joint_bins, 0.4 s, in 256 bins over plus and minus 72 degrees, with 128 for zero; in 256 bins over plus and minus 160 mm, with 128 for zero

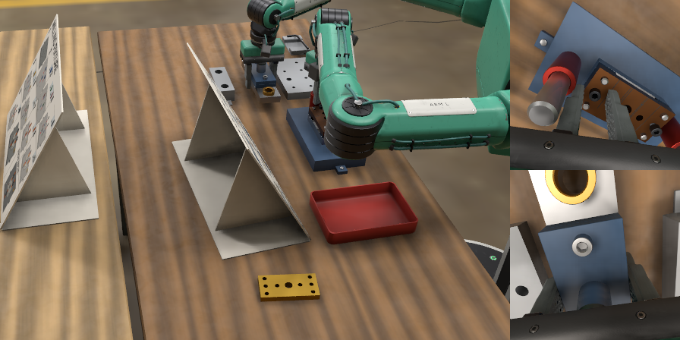R joints 91 26 -96 76 -88 85 -64, 701 -142 28, 0 0 -100, 92 39 0, 56. L joints 90 22 -84 105 91 -96 129, 524 19 88, 1 0 -100, -72 69 0, 25. Torso joints 523. Camera 508 1461 958, 9 -79 -61, -99 -16 5

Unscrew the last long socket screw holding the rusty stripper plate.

128 128 128 128 128 128 128 106 128 128 128 128 128 128 43 45 128
